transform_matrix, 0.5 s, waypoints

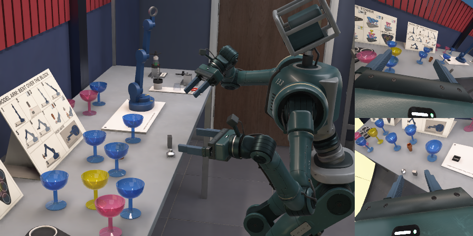R 446 9 204, 59 53 -61, 66 -75 -2, 54. L 359 555 230, 96 -27 -7, -27 -96 5, 110. Base. Camera 156 1937 798, 17 -93 -34, -98 -18 2
right matrix: 0.468 0.659 0.589 0.446 0.390 -0.752 0.531 0.009 0.793 -0.019 -0.609 0.204; gripper: 0.054
left matrix: 0.082 -0.268 0.960 0.359 0.033 -0.962 -0.271 0.555 0.996 0.054 -0.071 0.230; gripper: 0.110
base: 0.000 0.000 0.000

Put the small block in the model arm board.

right matrix: 0.670 0.348 0.656 0.453 0.258 -0.937 0.234 0.075 0.697 0.012 -0.717 0.104
left matrix: 0.082 -0.269 0.960 0.359 0.033 -0.962 -0.272 0.554 0.996 0.054 -0.070 0.231
